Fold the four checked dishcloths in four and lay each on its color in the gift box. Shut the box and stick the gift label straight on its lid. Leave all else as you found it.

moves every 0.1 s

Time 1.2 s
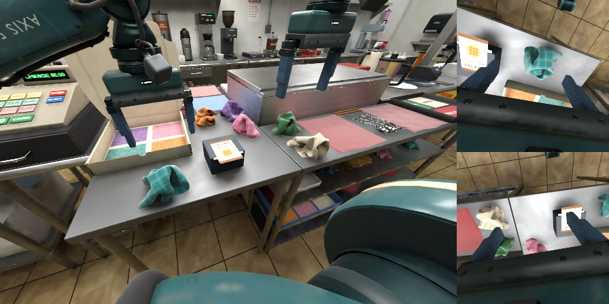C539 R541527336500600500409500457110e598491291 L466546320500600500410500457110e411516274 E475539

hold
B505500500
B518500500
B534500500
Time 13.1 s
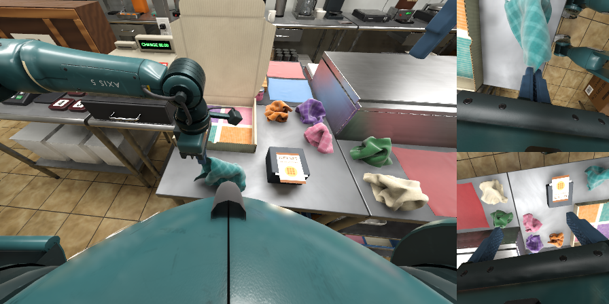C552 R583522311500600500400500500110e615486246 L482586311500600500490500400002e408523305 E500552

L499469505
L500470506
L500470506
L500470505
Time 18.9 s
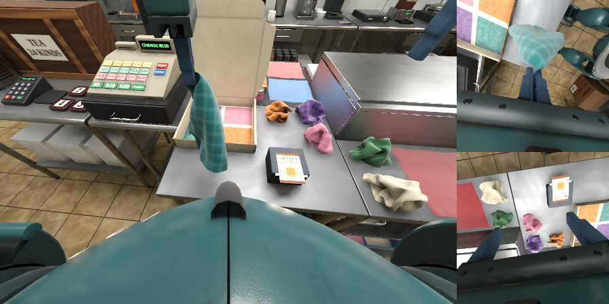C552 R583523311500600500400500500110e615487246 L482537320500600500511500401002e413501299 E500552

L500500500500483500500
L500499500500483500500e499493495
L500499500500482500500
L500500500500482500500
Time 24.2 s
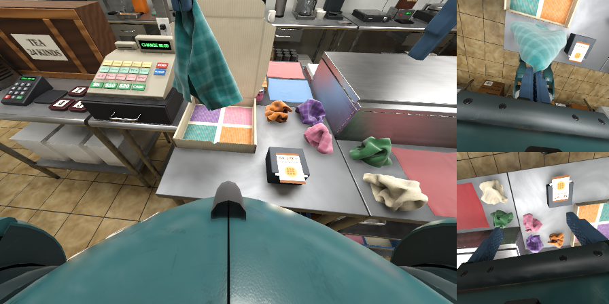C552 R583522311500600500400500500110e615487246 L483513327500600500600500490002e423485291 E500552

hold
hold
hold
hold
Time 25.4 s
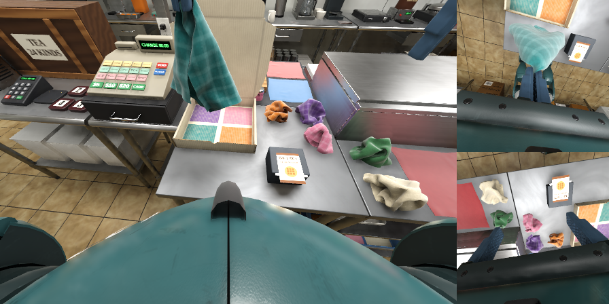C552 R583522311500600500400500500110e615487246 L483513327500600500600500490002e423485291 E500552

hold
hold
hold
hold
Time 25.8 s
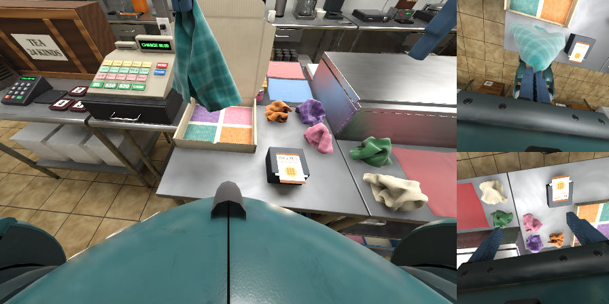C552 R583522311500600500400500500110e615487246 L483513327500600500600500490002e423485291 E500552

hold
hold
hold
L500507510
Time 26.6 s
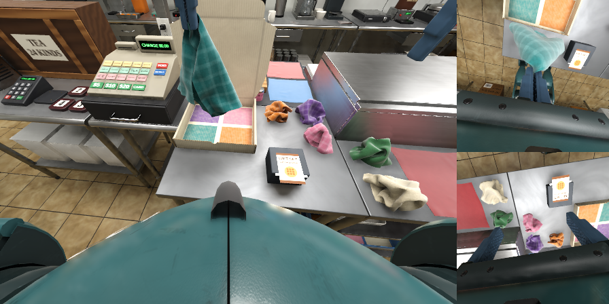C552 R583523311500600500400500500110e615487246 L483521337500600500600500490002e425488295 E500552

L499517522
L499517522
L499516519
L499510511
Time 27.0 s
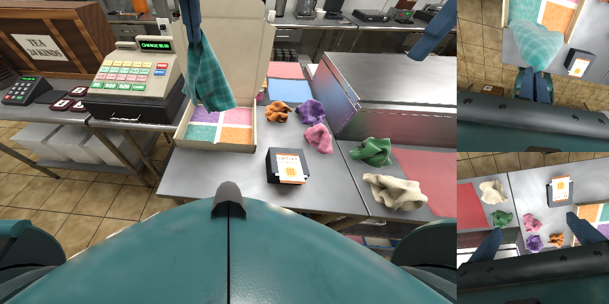C552 R583523311500600500400500500110e615487246 L482528346500600500600500491002e427492299 E500552

hold
L500500500
hold
hold
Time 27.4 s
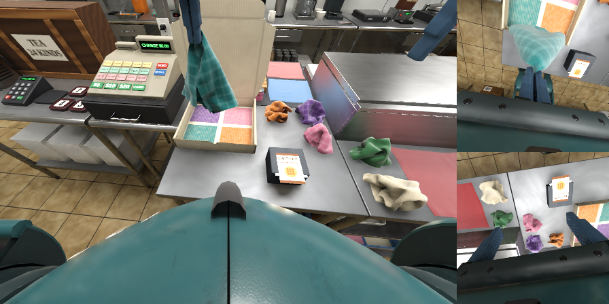C552 R583523311500600500400500500110e615487246 L482528346500600500600500490002e427493299 E500552

hold
R501501500
R502502501501502501500
R504504503502505502500
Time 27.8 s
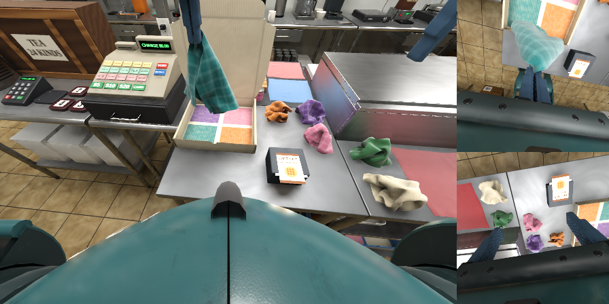C552 R583523311499600501400499503110e616487245 L482528346500600500600500490002e427493299 E500552

R506506504503507504500e504504493
R507509505504509505500e505505491
R508512506505512506500e507508490
R510514508505514507500e509511490
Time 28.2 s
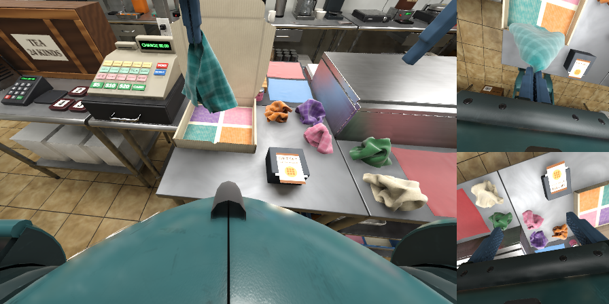C552 R587528313492599508402490518110e618490242 L482528346500600500600500490002e427493299 E500552

R511516509505515509500e510513489
R511518510506517510500e511515488
R510521511506518512500e512518487
R508523513506519514500e513521488
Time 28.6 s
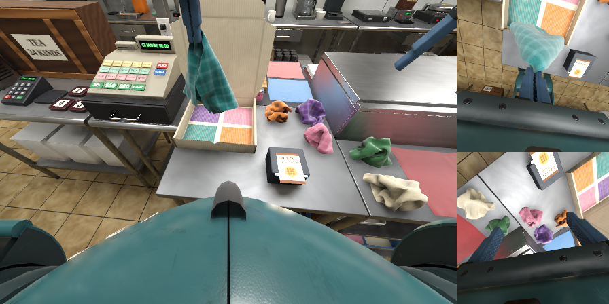C552 R591536318479596520413472541110e623496237 L482528346500600500600500490002e428493299 E500552

R506525514506520515500e513523489
R503526515506520516500e513526490
R499527516505520518500e512527491
R494528517504520520500
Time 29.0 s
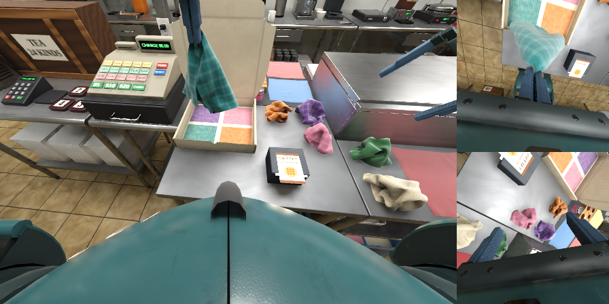C552 R592548325464586537439448561110e628507233 L482528346500600500600500490002e427493299 E500552

R489528517503520522500
R484527518502519523500e510532499
R478526518501517524500e509533503
R472524517500515524500e507532506
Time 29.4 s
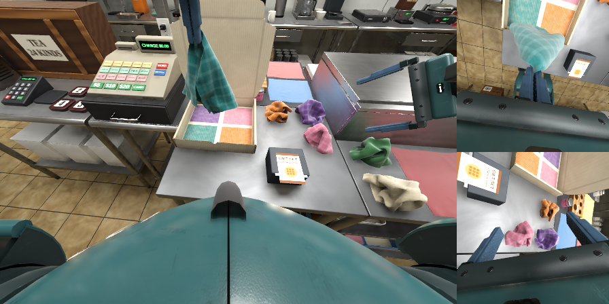C552 R584560333448569551480432571110e633521232 L482528346500600500600500490002e427493299 E500552

R467520516499514525500e505530509
R461516514499512526500e504530512
R457514512498510526500
R455510509496509525500
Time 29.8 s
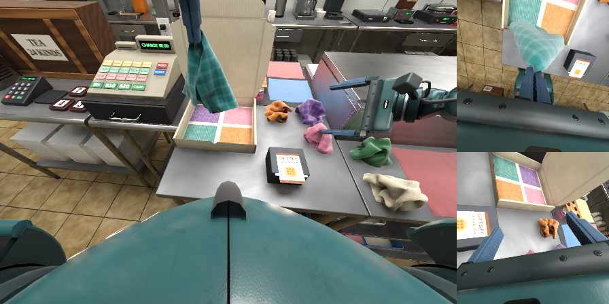C552 R566567339435547559519434573110e634534238 L482528346500600500600500490002e427493299 E500552

R453508506495507525500
R452504503495505524500e498522522
R453501500494504523500e497515523
R455498497494502521500e497509523
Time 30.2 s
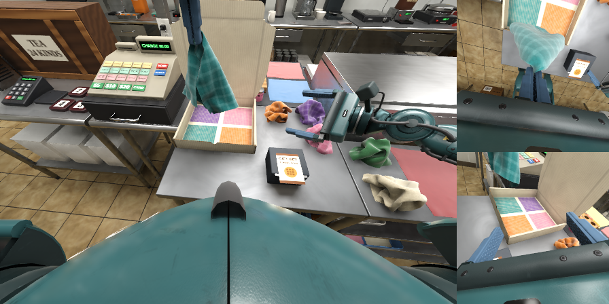C552 R546568340426527562545452575110e633543247 L482529346500600500600500490002e427493299 E500552

R457498494493501520500
R460497491492500519500
R464496489493500517500
R468496489493499515500e494503520
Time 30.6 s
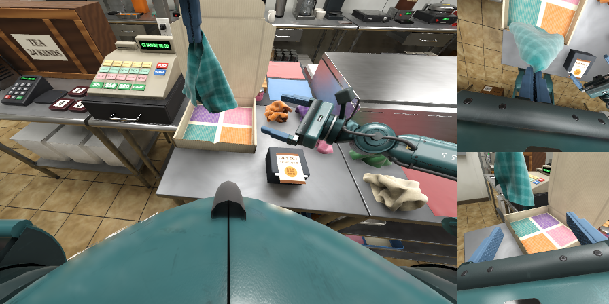C552 R529566336421512560556474579110e631546257 L482528346500600500600500490002e428493299 E500552

R471496489493499513500e495500519
R475497488494499512500e494499518
R480497489495498510500e495500514
R484497490495498508500e495499512
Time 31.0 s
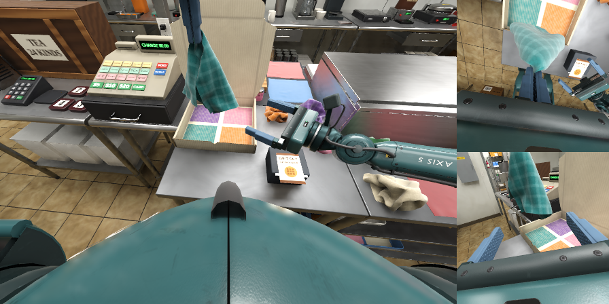C552 R519565331418504557557491582110e628546265 L482528346500600500600500490002e428493299 E500552

R487498492495499507500e497498510
R490498493497499505500e495499509
R493499495498499504500e497500506
R496499497
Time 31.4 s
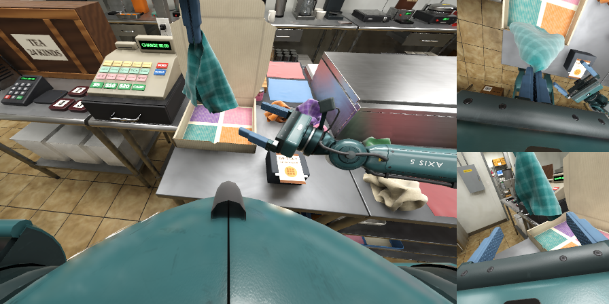C552 R515564329417500556556499583110e627546268 L482528346500600500600500490002e428493299 E500552

R498500499
hold
R500500500
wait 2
R498500501500500500460
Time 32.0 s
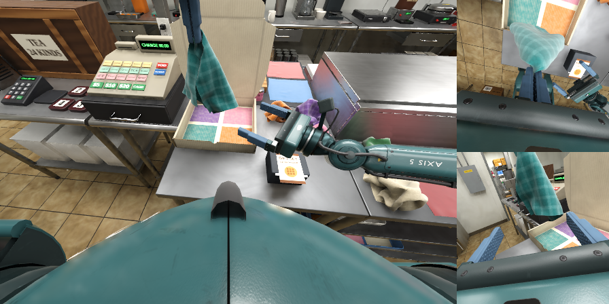C552 R515564329417500556556499583110e627546269 L482528346500600500600500490002e428493299 E500552

R489500503501500502460
R478500505502500503460
R473500506502500504460
R472500506502500504460
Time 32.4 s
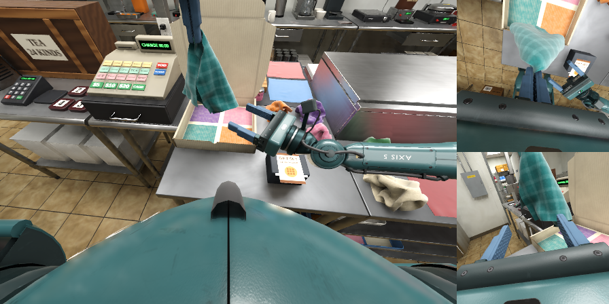C552 R506564331417495556556500583075e622548277 L482528346500600500600500490002e428493299 E500552

R473499506502500504460
R473499506503500504460
R473499506503500504466e476509524
R473500506502500504500
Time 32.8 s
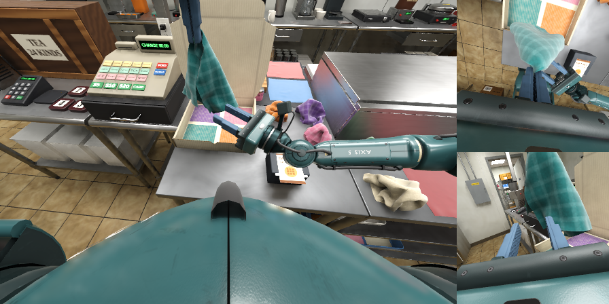C552 R494564334418487555556500583039e612553289 L482528346500600500600500490002e428493299 E500552

R472500506502500504500
R474500505502500503500
R484500503502500502500
R495500501
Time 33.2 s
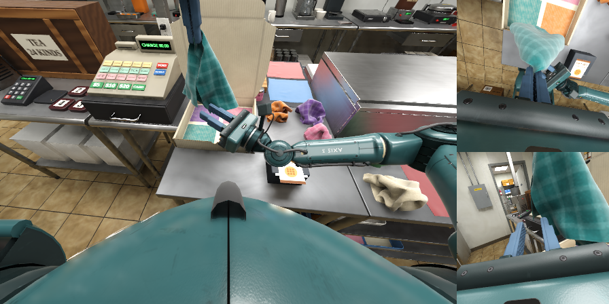C552 R485564336418483555556500583028e602558296 L482528346500600500600500490002e428493299 E500552

hold
hold
hold
hold
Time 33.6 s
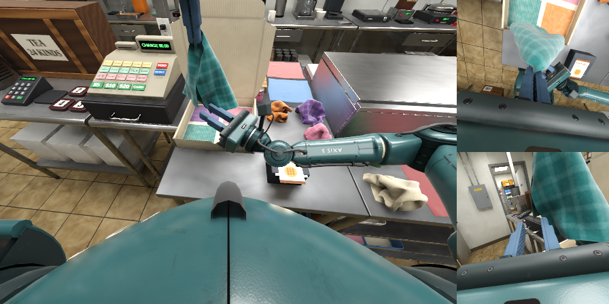C552 R485564336418483555556500583028e602558296 L482528346500600500600500490002e428493299 E500552

hold
hold
hold
hold
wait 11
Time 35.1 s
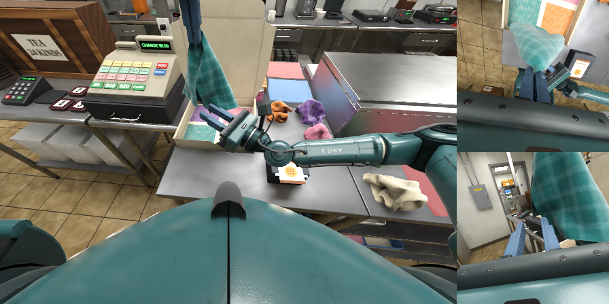C552 R485564336418483555556500583028e602558296 L482528346500600500600500490002e427493299 E500552

R495498504
R489496508
R487496510
R487497510
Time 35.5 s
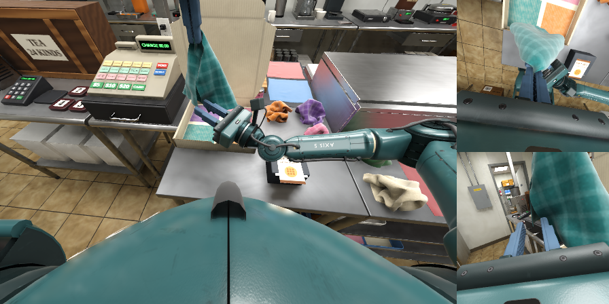C552 R481563339418483555556500583028e599557298 L482528346500600500600500490002e428493299 E500552

R488497509
R488497509e488495509
R487497509
R488497508
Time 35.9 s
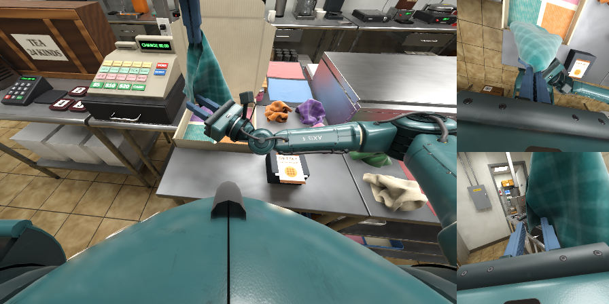C552 R475561343418483555556500583028e593556302 L482528346500600500600500490002e428493299 E500552

R493498505
hold
hold
hold
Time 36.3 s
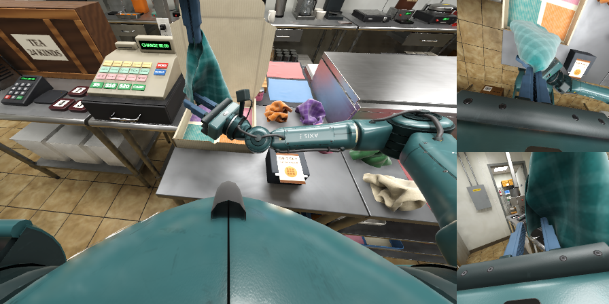C552 R474561344418483555556500583028e591556303 L482528346500600500600500490002e427493299 E500552

hold
hold
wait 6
R499499501500500500472
R498498502
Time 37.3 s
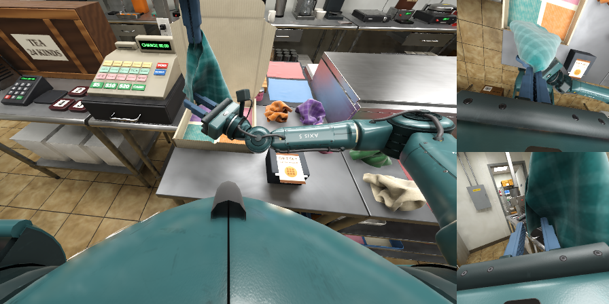C552 R474561344418483555556500583024e591556303 L482528346500600500600500490002e428493299 E500552

hold
hold
hold
hold
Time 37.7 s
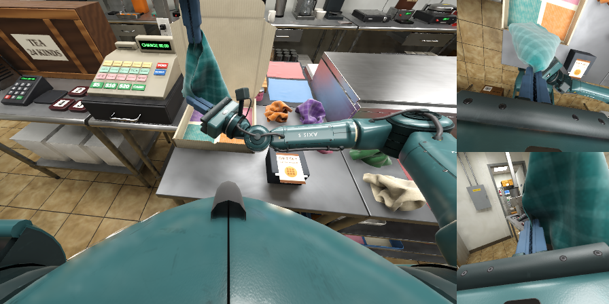C552 R473560344418483555556500583002e591556303 L482528346500600500600500490002e428493299 E500552

hold
hold
hold
hold
